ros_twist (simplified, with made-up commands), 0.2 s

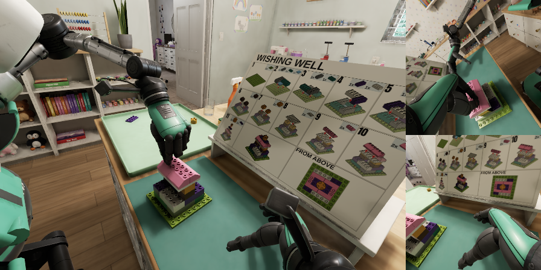R 460 -291 64, 0 70 -72, 100 0 0, 96, tips 15 -12 123, 21 106 124, 4 106 125, -13 107 122, -28 104 102. L 421 -70 123, 0 -1 -100, 5 100 0, 0, tips 15 -40 124, 17 -50 125, 6 -44 69, -10 -42 61, -21 -40 55. Camera 222 -382 393, 63 62 -48, 72 -70 4

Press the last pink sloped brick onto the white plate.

right_twist: {linear: {x: 0.000, y: 0.000, z: 0.000}, angular: {x: 0.00, y: 0.00, z: 0.00}}
right_gripper: {position: 0.096}
right_thumb: {thumb_x: 0.000, thumb_y: 0.000, thumb_z: 0.000}
right_index: {index_x: 0.000, index_y: 0.000, index_z: 0.000}
right_middle: {middle_x: 0.000, middle_y: 0.000, middle_z: 0.000}
right_ring: {ring_x: 0.000, ring_y: 0.000, ring_z: 0.000}
right_little: {little_x: 0.000, little_y: 0.000, little_z: 0.000}
left_twist: {linear: {x: 0.000, y: -0.006, z: 0.055}, angular: {x: 0.00, y: 0.00, z: 0.00}}
left_gripper: {position: 0.000}
left_thumb: {thumb_x: 0.000, thumb_y: 0.000, thumb_z: 0.000}
left_index: {index_x: 0.000, index_y: 0.000, index_z: 0.000}
left_middle: {middle_x: 0.000, middle_y: 0.000, middle_z: 0.000}
left_ring: {ring_x: 0.000, ring_y: 0.001, ring_z: -0.005}
left_little: {little_x: 0.000, little_y: 0.000, little_z: 0.000}
